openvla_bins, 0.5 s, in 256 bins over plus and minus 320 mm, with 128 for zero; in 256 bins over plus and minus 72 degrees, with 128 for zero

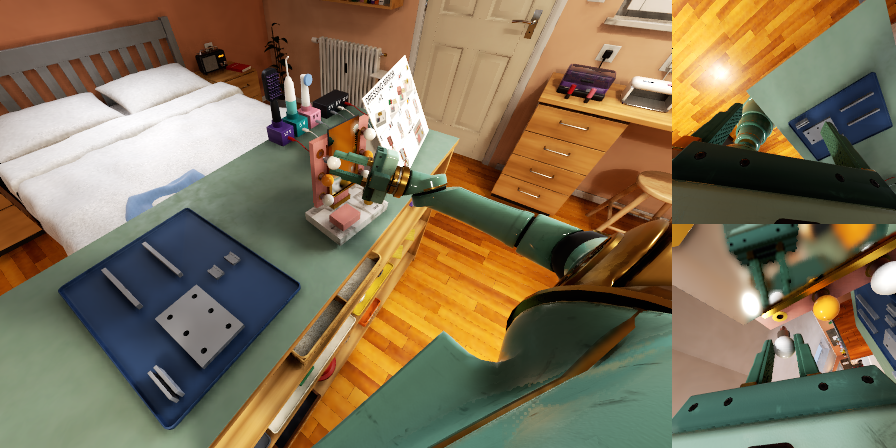R 3 -132 598, -96 -28 0, -24 82 52, 28. L -486 153 109, -1 68 73, -11 -73 67, 110. Base. Head -36 47. Camera 578, 0 -68 -73

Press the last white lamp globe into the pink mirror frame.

126 126 130 128 128 128 1 128 128 128 128 128 128 255 128 128 128 128 128
